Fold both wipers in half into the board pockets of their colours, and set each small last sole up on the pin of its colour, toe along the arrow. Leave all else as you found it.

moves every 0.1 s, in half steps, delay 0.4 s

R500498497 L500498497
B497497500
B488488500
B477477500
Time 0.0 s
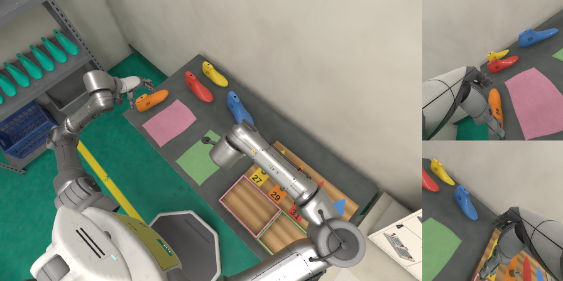C566 R511704327500600500565500576104t509490633i525612635m507613635r489613631e559656248 L405710393500600500436500423103t509510633i525388635m507387635r489387631e323712345

B469469500
B464464500
B462463500
B466466500
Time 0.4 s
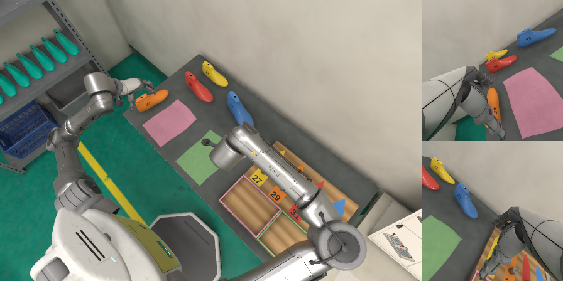C566 R511704324500600499565501576104t509490633i525612635m507613635r489613631e559656245 L405711389500600499436499423103t509510633i525388635m507387635r489387631e324712342

B473473500
B483483500
hold
hold
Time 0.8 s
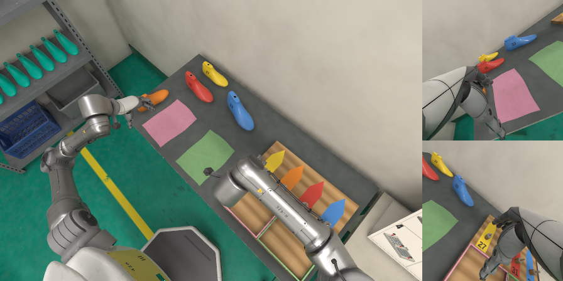C566 R513704300500600500565500576104t509490633i525612635m507613635r489613631e561656224 L407709365500600500436500423103t509510633i525388635m507387635r489387631e325712320

hold
hold
hold
hold
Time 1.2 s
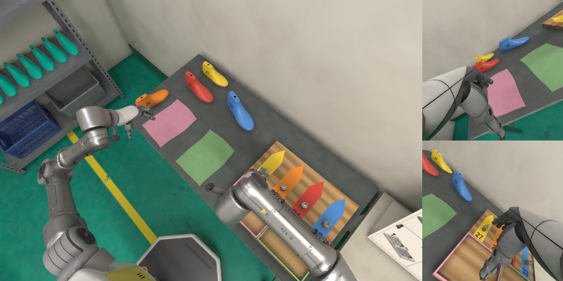C566 R514704292500600499565500576104t509490633i525612635m507613635r489613631e561656213 L408710357500600500436500423103t509510633i525388635m507387635r489387631e327712309

hold
hold
hold
hold
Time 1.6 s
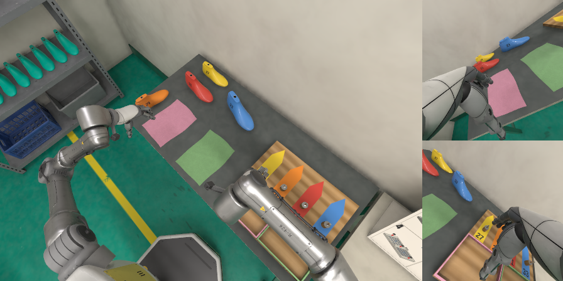C566 R514704292500600500565500576104t509490633i525612635m507613635r489613631e561656213 L408710357500600500436500423103t509510633i525388635m507387635r489387631e326712309

R496500501t500501500i500499500r500499500 L506498495t500499500i500501500r500501500
R491504508501500502500m500498500r500498500 L516502494499500498500i500502500m500502500r500502500
R483512517503502503500t500503501i500498501m500499500r500496500 L532506492497502497500t500497501m500501500r500504500
R476518525504502505500t500509502i500496501m500497500r500494500 L546510490496502495500t500491502i500504501m500503500r500507500
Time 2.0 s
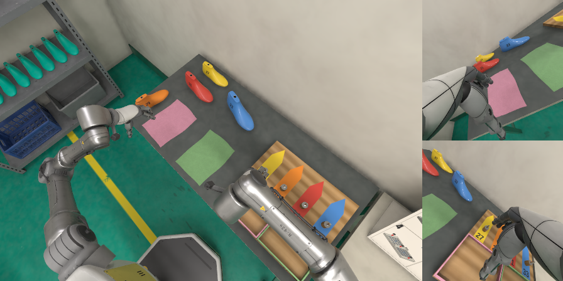C566 R514704292500600499565500576104t509490633i525612635m507613635r489613631e561656213 L408710357500600500436500423103t509510633i525388635m507387635r489387631e326712309

R470522533507502505500t500503500i500497500m500499500r500499500 L557512487496502495500t500497500i500503500m500501500r500501500
R465524536507504505500t501503500i500495500m500496500r500498500 L563512485495504494500t501497499i500506500m500505500r500502500
R461524537507504505500t500501499m500495500r500495500 L565514485495504494500t500499499m500505500r500504500
R461522537507502505500t501504500i500495500m500494500r500494500 L565516485496504493500t501496500i500505500m500506500r500507500
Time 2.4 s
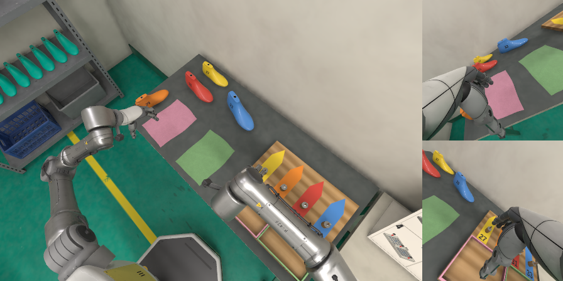C566 R510706296498600501565501576100t509494634i525610636m507611635r489609631e559658217 L415712356502600498435500424100t509506634i525390635m507389635r489391631e330712312

R464524538508502506500t501507500i500496500m500492500r500495500 L565516485496502493500t501494500i500506500m500507500
R464524538508504506500t501505500i500495500m500491500r500494500 L564516484495502494500t501493500i500507500m500506500r500506500
R464524538505504506500t501506500i500494500m500490500 L565514485495504494500i500505500m500507500r500505500e554526515
R461524537505502506500i500491500m500495500r500494500 L567514484495504491500t501495500i500506500m500506500r500506500
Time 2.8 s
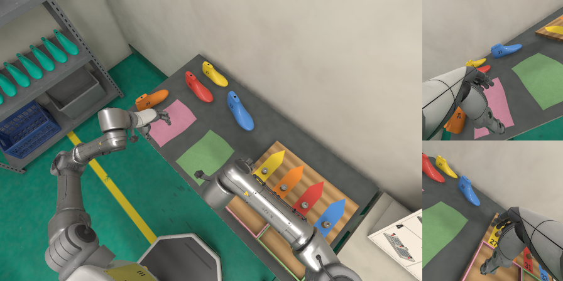C566 R503711304495600504567500574092t510498634i525604636m506606635r489605631e555661224 L427715354505600495433499425091t510502634i525396635m506394635r489395631e336714316

R461526537508502506500t501506500i500490500m500495500r500493500 L567516484495504491500t501495500i500506500m500508500r500505500
R464526538508504506500t501508500i500491500m500494500 L565518485495504494500t501494500i500506500r500506500
R467526535507504505500t502510500i500496500m500495500r500495500 L560518487496502495500t501492500i500505500m500505500r500505500
R472528528505502503500t501509500i500495500m500495500r500495500e473532524 L550520488498502494500t501495500i500505500m500505500r500505500e525514503
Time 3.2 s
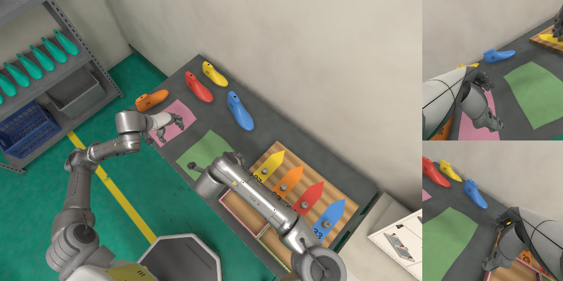C566 R494717313490599508569501573075t511505634i525597636m506595635r489598631e549665233 L442719351509599490431499427076t511495634i525404635m506402635r489402631e347718320

R477530522505502503500t501503500i500495500m500495500r500495500 L537524488t501495500i500505500m500505500r500505500e528526493
R483532514t500503500m500495500r500495500 L525528490499500498500t501496500i500505500m500505500r500505500
R491534508t500501500m500499500r500495500 L515534490499500498500i500504500m500505500r500505500
R495534504t500509499i500495499m500498499r500496500 L506536492t501496500i500503500m500504500r500504500
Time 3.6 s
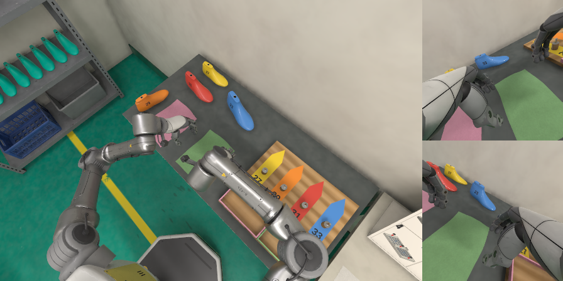C566 R486724322486598512570501571058t513515634i525588636m506589635r489591631e542670240 L456723349513598486430499429060t512487634i525411635m506410635r489409631e358722322

R496530501t500500499i500499500m500498500r500499500 L502530493t500494500i500504500m500502500
R494526499t500501500i500499500m500499500r500499500 L502524493t500500501i500501500m500501500
R497518500t500498500i500502500m500498500 L503518495t500499500i500501500m500501500
R500510500i500501500 L502510496t500501500i500499500
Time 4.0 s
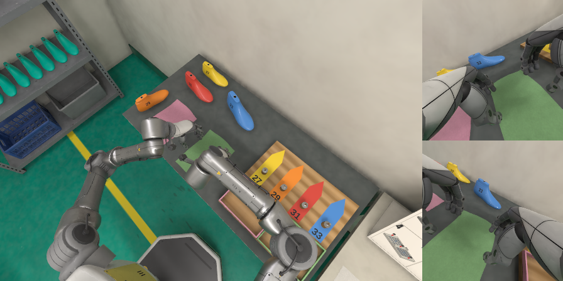C566 R483731325485598514571501571049t513518634i525583636m506585635r489584631e539676243 L461730347514598485429500429050t513483634i525417635m506416635r489416631e362727320

Rm500499500 L500502497
hold
hold
hold
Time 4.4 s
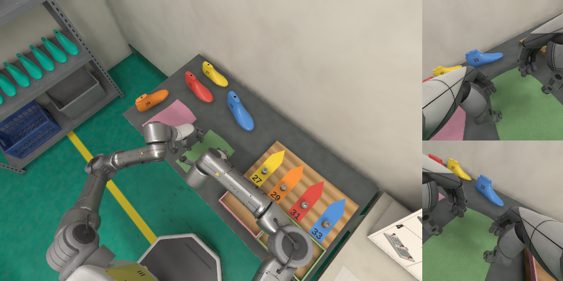C566 R482737326485598514571500571046t514520634i525582635m506582635r489583631e537680244 L461736346515598485429500429045t514480634i525419635m506418635r489417631e361731317

hold
R501496494 L499496496
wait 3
R499504496 L500504497
R497512497502500499500 L500512497502500499500
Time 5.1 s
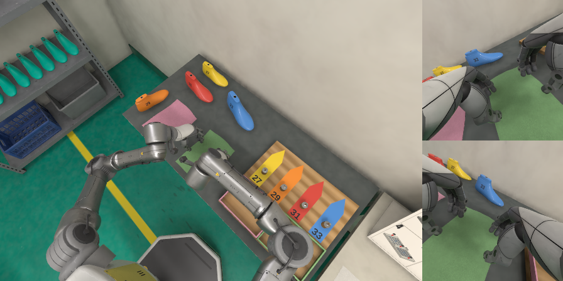C566 R482737326485598514571500571046t514520634i525582635m506582635r489583631e538680243 L461736346515598486429500429045t514480634i525419635m506418635r489417631e361731317

R496520498503500497500 L502522496503500497500
R496524498505500496500 L502528496503500497500
R496522495 L502526496503500497500
R496518495 L502520496
R497514497502500499500 L500514497502500499500
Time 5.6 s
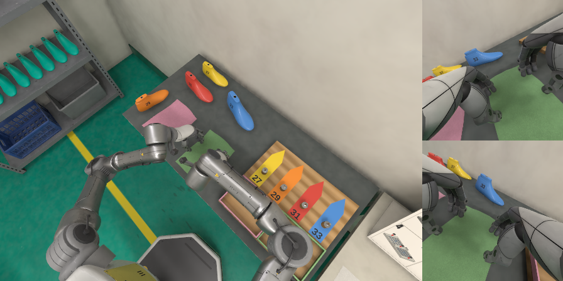C566 R482740326486598515571499571046t514520634i525582635m506582635r489583631e537681244 L462739346515598486429501429045t514480634i525419635m506418635r489417631e360733316

R499510498 L502508499
R500506497 L502504499
L500502497
R502500499
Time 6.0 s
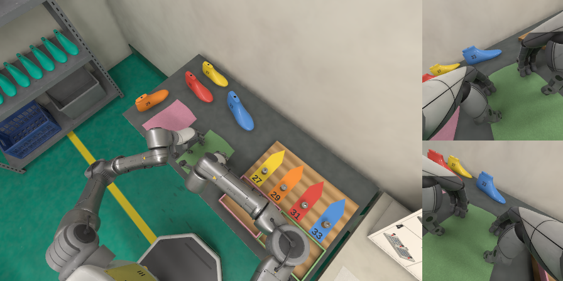C566 R481744326488598517571497571046t514520634i525582635m506582635r489583631e537683244 L462744346517598488429503429045t514480634i525419635m506418635r489417631e359735313

hold
R500498497
hold
R500498497
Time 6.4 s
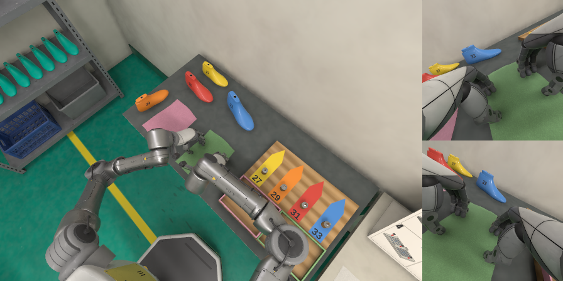C566 R481745326488598517571497571046t514520634i525582635m506582635r489583631e536684244 L462745346517598488429504429045t514480634i525419635m506418635r489417631e359736312

R500500497 L500500497
L499502498
R500502497 L499502498
L500504497
hold
Rt500499501
hold
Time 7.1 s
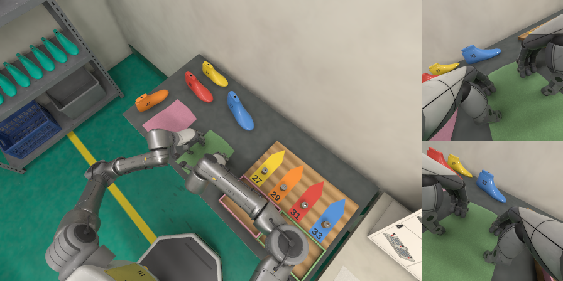C566 R481746326488598517571497571046t514520634i525582635m506582635r489583631e536684244 L462745346517598488429504429045t514480634i525419635m506418635r489417631e359737312

Lm500499500
Rt500501500i500498500m500499500r500498500 Lt500499500i500501500m500501500r500502500
Rt500503500r500496500 Lt500497500i500502500r500505500
Rt501512498i500494499m500497500r500494500 Lt501488498i500506499m500504499r500506500
Rt502520496i499490498m500495499 Lt502479496i499511498m500506499
Rt502523494i499488497m500493498r500496500 Lt502473493i499513497m500508498r500503500
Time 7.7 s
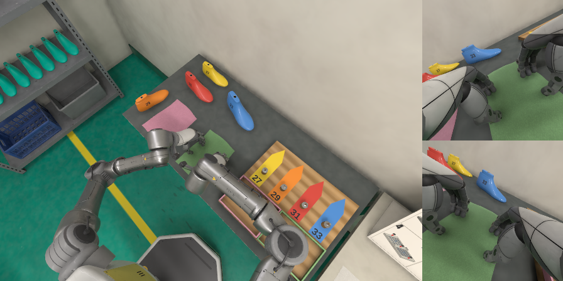C566 R481746326488598517571497571045t514521634i525582635m506582635r489583631e536684244 L462745346517598488429503429045t514480634i525419635m506418635r489417631e359737312

Rt501517495i499490498m500493498r500496500 Lt502477493i499513497m500509498r500504500
Rt497486503i501505502m500500501r499500500 Lt497514504i501494502m500500501r499499500
Ri501509503r500501500
Rt497485504i501505502m500501502r500498500 L499502496t497516505i501492503r500502500
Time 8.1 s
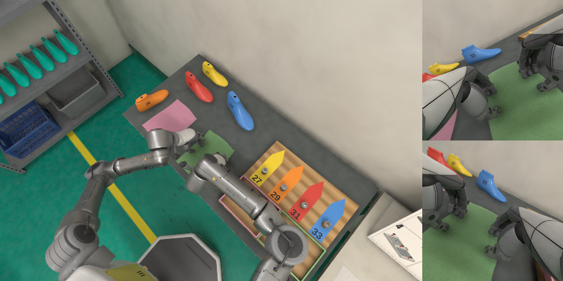C566 R482746326488598517571497571019t517539631i524571633m506577634r489577631e536684244 L462745346517598488429504429018t517461630i524430633m506424634r489423631e359737312

R500500497t500501501i500499500m500501501r500495500 Lt499505501m500500501
Rt501516497i499491498m500497499r500493500 Lt500501501i500503500m500502501
Rt503526492i499486496m500494498 Lt500497500m500499500r500506500
Rt502524491i499486496m500493497r500494499 Lt501489497i499507498m500502499r500506500
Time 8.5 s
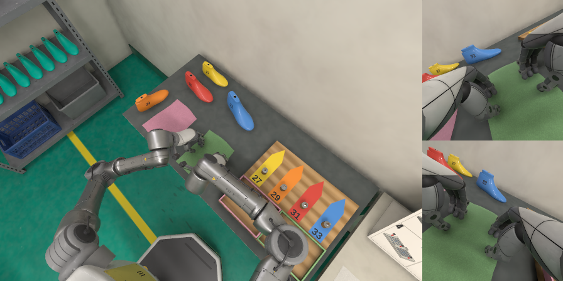C566 R481746326488598517571496571032t515527634i525575635m506576635r489577631e536684244 L462745346517598489429504429028t515470633i525425635m506425634r489423631e359737312

Rt500511496i500493498m500495499r500494499 Lt502482495i499510497m500504499
Rt498500501i500499500m500498500r500494499 Lt502475491i499513496m500507498
Rt498500501i500498500m500499501r500495500 Lt502478491i499512496m500507498r500504500
Rt498499501i500498500r500495500 Lt500488495i499507498m500506499r500505500
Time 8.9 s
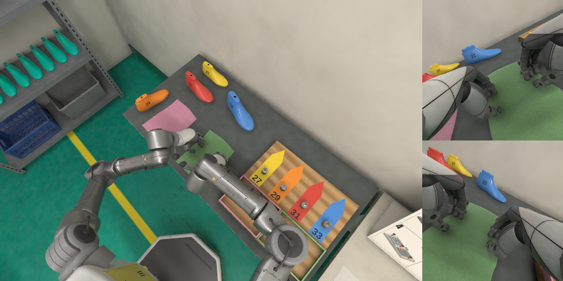C566 R482746326488598517571496571004t518547629i524564633m506571634r489574632e536684244 L462745346517598488429504429026t515469634i525428635m506425635r489427631e359737312

Rt497483506i501507503m500501502r500499500 Lt499496499i500505499m500502500r500506500
Rt497486506i501505503m500501502r500497499 Lt498500501i500504500r500507499
Rt498490503i500505502m500502501r500496499 Lt498499501m500500501
Rt500507498i499496499m500498499r500493500 Lt499495498i499506498m500502500r499507499
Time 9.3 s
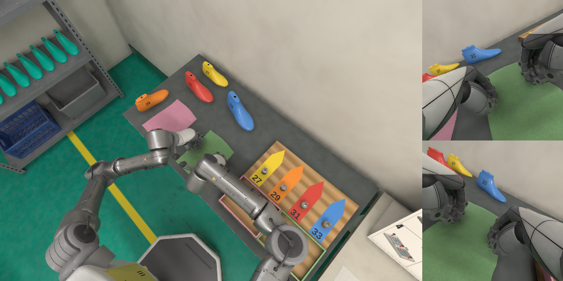C566 R482746326488598517571496571000t519549629i524562633m506568634r489570632e536684244 L462745346517598489429504429000t519448627i524438633m506434632r489428632e359737312

Rt502517495i499490497m500495499r500493500 Lt500491496i499508497m500504499r499506500
Rt502523492i499487496m500493498 Lt500492497m500503500
Rt501518492i499490496 Lt499494498i499507498r500506499
Rt500510496i499493498m500497499r499495499 Lt499495498
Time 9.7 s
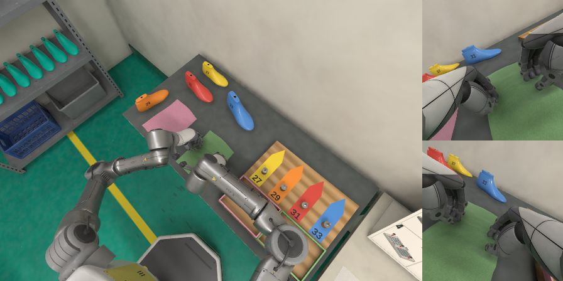C566 R482746326488598517571496571016t516536634i525567636m506569635r489569631e536684244 L462745346517598489429504429000t519450629i524438634m506434633r489432632e359737312

Rt499505498i499495498m500499500 Lt499496499i499506498r500507499
Rt499506498i499493498r500495499 Lt499495499i499507498m500501500
Rt500511496i499491497m500498500r500495499 Lt500490495i499510496m500502499
Rt500511496 Lt500489495m500503499
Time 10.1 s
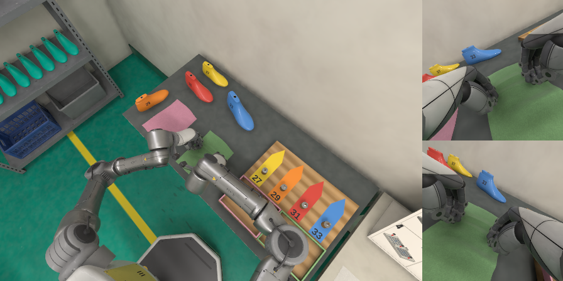C566 R482746326489598517571496571000t519551630i524561634m506562633r488565632e536684244 L462745346517598489429504430000t519449630i524439634m506438633r489433632e359737312

Rt500510496r500495499 Lt500490496i499510497r500506498
Rt500507497i498492497r500495499 Lt500492497m500501500
Rt499505498i498493498 Lt500493497r500506499
Rt500512494i498489496m500498499r500495498 Lt500488494i497512495m500502499r500505499
Rt502523487i497482492m500495498r500494497 Lt502478488i497518492m500505498
Rt502525486i497481492m500494498r500494498 Lt502477487i497519492m500506498r500505499
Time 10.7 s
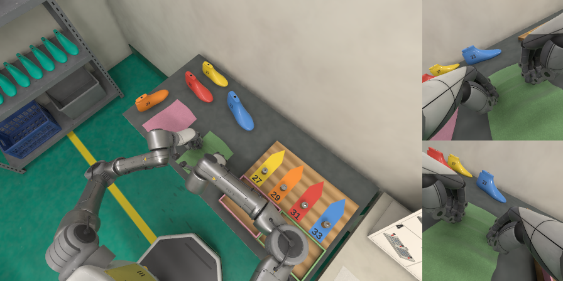C566 R482746326489598517571496571000t519552631i525561634m506560633r489563632e536684244 L462745346517598489429504430000t519447630i525439635m506440633r489436632e359737312

Rt502524487r500497499 Lt502478488
Rt502523487r500499500 Lt502479488r500505499
Rt498490504i501498500m500503503r500501502 Lt502479488i493519492m499504499r500506499
Rt498493505i501495500m500500503r500499502 Lt502479488
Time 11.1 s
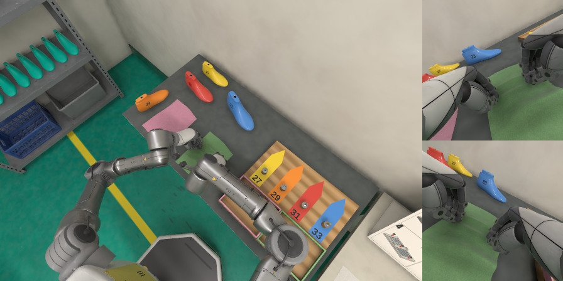C566 R481746326488598517571496571000t519553630i524561635m506558632r489558630e536684244 L462745346517598489429504430000t520446629i527439635m506442632r489437632e359737312

Rr500498501 Lt502479488i495521491r500505499
Rt500500502i500494500m500497501r500496500 Lt502479488i500524490m500503499
Rt501503500i499494499m500496500r500496500 Lt502478488
Ri499493498m500495500 Lt502478488
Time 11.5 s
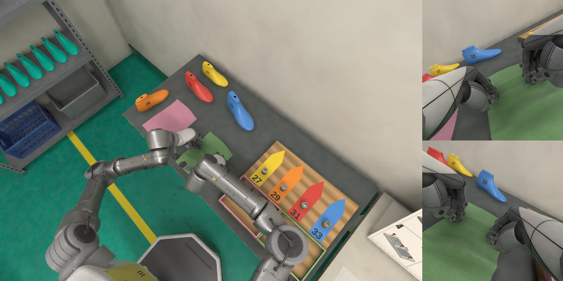C566 R481746326488598517571496571000t519551632i525562636m506558634r489556630e536685244 L462745346517598489429504429000t520444629i523437636m506445632r489439632e359737312

Ri499493498m500495500r500498500 Lt502478487i498524489r500504499
Rt502517493i497490496m500496497 Lt502478487i497525489m500502499r500505499
Rt504532486i495483493m499492495 Lt502478487
Rt505541479i494477489m499489493 Lt502479487m500502499
